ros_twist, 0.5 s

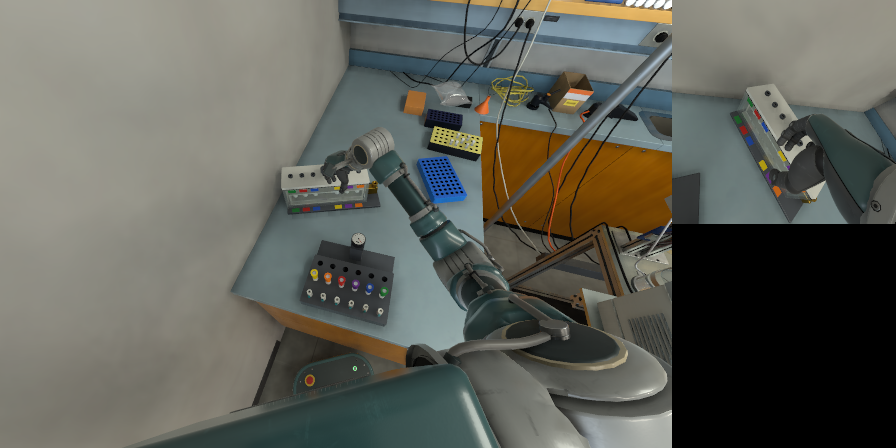R 597 -127 179, -3 3 -100, 92 39 -2, 36, tips 15 21 125, 24 72 125, 6 73 126, -10 41 66, -22 39 60. Base. Head -13 58. Camera 121 -19 737, 51 -11 -85, -22 -98 0

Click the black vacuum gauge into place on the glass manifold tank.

twist: {linear: {x: -0.099, y: -0.017, z: -0.019}, angular: {x: -0.02, y: -0.05, z: -0.65}}
gripper: {position: 0.037}
thumb: {thumb_x: 0.000, thumb_y: 0.000, thumb_z: 0.000}
index: {index_x: 0.000, index_y: 0.000, index_z: 0.000}
middle: {middle_x: 0.000, middle_y: 0.000, middle_z: 0.000}
ring: {ring_x: 0.000, ring_y: 0.000, ring_z: 0.000}
little: {little_x: 0.000, little_y: 0.000, little_z: 0.000}
cmd_vel: {linear: {x: 0.000, y: 0.000}, angular: {z: 0.000}}
head: {pan: 0.00, tilt: 0.00}
